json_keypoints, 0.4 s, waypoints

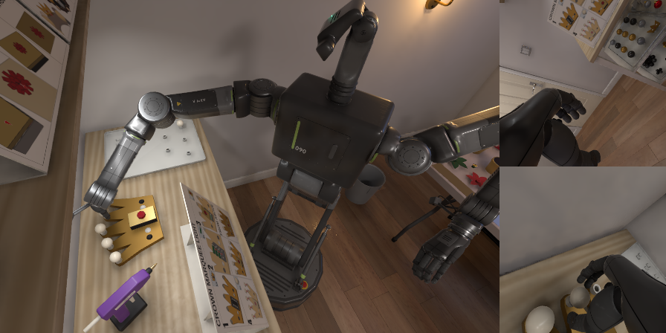R 486 -591 58, 1 -1 -100, -16 -99 1, 47, tips 15 16 124, 24 78 126, 6 78 126, -10 40 64, -22 40 56. L 114 434 162, 35 27 -89, -77 63 -11, 60, tips 15 -9 124, 21 -84 125, 4 -84 125, -12 -85 122, -27 -84 111. Base. Camera 632 90 896, -58 -31 -75, -53 85 5
{"right": {"points": [484.9, -589.9, 178.4, 491.0, -557.7, 58.2, 480.6, -623.7, 58.6], "thumb": [15.3, 16.1, 124.4], "index": [23.6, 78.0, 125.9], "middle": [6.2, 77.7, 125.5], "ring": [-10.0, 40.4, 64.1], "little": [-21.8, 39.7, 56.3]}, "left": {"points": [71.0, 401.3, 269.4, 82.8, 459.2, 157.5, 144.4, 408.9, 166.6], "thumb": [15.3, -9.3, 124.4], "index": [21.0, -84.5, 125.4], "middle": [4.1, -84.2, 125.1], "ring": [-12.4, -85.1, 121.6], "little": [-26.6, -83.6, 110.7]}, "base": [0.0, 0.0, 0.000]}

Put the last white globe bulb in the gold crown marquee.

{"right": {"points": [463.2, -595.6, 218.1, 469.6, -563.8, 97.9, 458.8, -629.3, 98.3], "thumb": [15.4, 15.9, 124.4], "index": [23.6, 77.0, 125.9], "middle": [6.2, 78.2, 125.5], "ring": [-10.0, 40.1, 65.5], "little": [-21.6, 39.7, 58.8]}, "left": {"points": [71.4, 401.5, 269.4, 83.2, 459.2, 157.4, 144.7, 408.9, 166.5], "thumb": [15.4, -9.0, 124.4], "index": [21.0, -84.1, 125.6], "middle": [4.1, -84.0, 124.8], "ring": [-12.4, -85.8, 121.6], "little": [-27.5, -86.8, 109.2]}, "base": [0.1, 0.1, 0.000]}
